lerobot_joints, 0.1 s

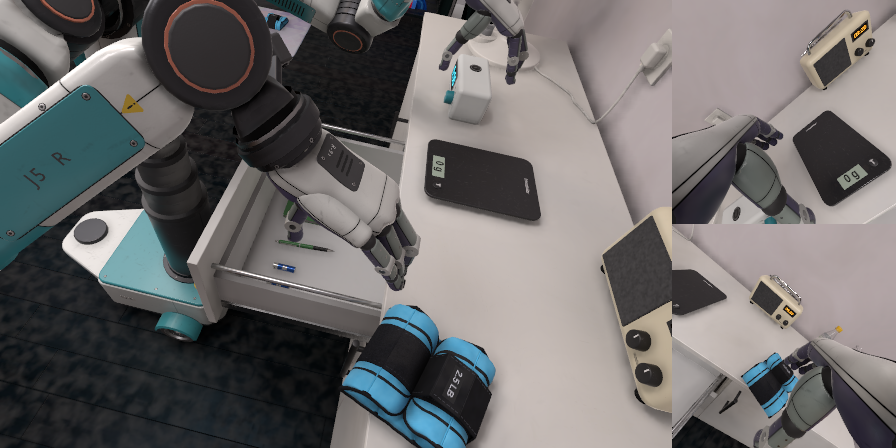R joints 46 79 -10 124 72 -88 37, 473 -362 424, 4 -1 -100, 100 -4 4, 93, tips 15 -7 123, 21 102 120, 4 104 123, -13 104 120, -28 101 99. L joints 73 9 -31 97 23 -115 36, 623 56 419, 0 0 -100, -100 0 0, 93, tips 15 10 122, 21 -103 119, 4 -105 123, -13 -106 119, -28 -101 98. Torso joints 280. Camera 471 -586 738, -4 61 -79, 97 20 11
{"right_j1.pos": 45.6, "right_j2.pos": 78.7, "right_j3.pos": -10.1, "right_j4.pos": 124.4, "right_j5.pos": 72.4, "right_j6.pos": -87.7, "right_j7.pos": 37.4, "right_grip.pos": 100, "right_thumb_x.pos": 14.8, "right_thumb_y.pos": -7.2, "right_thumb_z.pos": 122.7, "right_index_x.pos": 21.2, "right_index_y.pos": 101.6, "right_index_z.pos": 119.7, "right_middle_x.pos": 3.9, "right_middle_y.pos": 104.3, "right_middle_z.pos": 122.9, "right_ring_x.pos": -12.5, "right_ring_y.pos": 104.4, "right_ring_z.pos": 119.5, "right_little_x.pos": -28.3, "right_little_y.pos": 100.5, "right_little_z.pos": 98.8, "left_j1.pos": 72.5, "left_j2.pos": 9.1, "left_j3.pos": -31.3, "left_j4.pos": 96.6, "left_j5.pos": 23.2, "left_j6.pos": -114.8, "left_j7.pos": 35.5, "left_grip.pos": 100, "left_thumb_x.pos": 15.0, "left_thumb_y.pos": 9.7, "left_thumb_z.pos": 122.0, "left_index_x.pos": 21.3, "left_index_y.pos": -103.4, "left_index_z.pos": 119.1, "left_middle_x.pos": 4.0, "left_middle_y.pos": -104.9, "left_middle_z.pos": 122.9, "left_ring_x.pos": -12.6, "left_ring_y.pos": -105.6, "left_ring_z.pos": 119.4, "left_little_x.pos": -28.4, "left_little_y.pos": -101.5, "left_little_z.pos": 98.4, "t1.pos": 280.0}

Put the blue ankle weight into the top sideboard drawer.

{"right_j1.pos": 41.4, "right_j2.pos": 77.9, "right_j3.pos": -11.4, "right_j4.pos": 125.1, "right_j5.pos": 62.2, "right_j6.pos": -82.9, "right_j7.pos": 42.7, "right_grip.pos": 96, "right_thumb_x.pos": 14.8, "right_thumb_y.pos": 0.8, "right_thumb_z.pos": 123.7, "right_index_x.pos": 21.2, "right_index_y.pos": 97.6, "right_index_z.pos": 120.7, "right_middle_x.pos": 3.9, "right_middle_y.pos": 101.3, "right_middle_z.pos": 122.9, "right_ring_x.pos": -12.5, "right_ring_y.pos": 101.4, "right_ring_z.pos": 119.5, "right_little_x.pos": -28.3, "right_little_y.pos": 98.5, "right_little_z.pos": 99.8, "left_j1.pos": 72.5, "left_j2.pos": 9.1, "left_j3.pos": -31.2, "left_j4.pos": 96.6, "left_j5.pos": 23.2, "left_j6.pos": -114.9, "left_j7.pos": 35.5, "left_grip.pos": 100, "left_thumb_x.pos": 15.0, "left_thumb_y.pos": 9.7, "left_thumb_z.pos": 122.0, "left_index_x.pos": 21.3, "left_index_y.pos": -103.4, "left_index_z.pos": 119.1, "left_middle_x.pos": 4.0, "left_middle_y.pos": -104.9, "left_middle_z.pos": 122.9, "left_ring_x.pos": -12.6, "left_ring_y.pos": -105.6, "left_ring_z.pos": 119.4, "left_little_x.pos": -28.4, "left_little_y.pos": -101.5, "left_little_z.pos": 98.4, "t1.pos": 280.0}
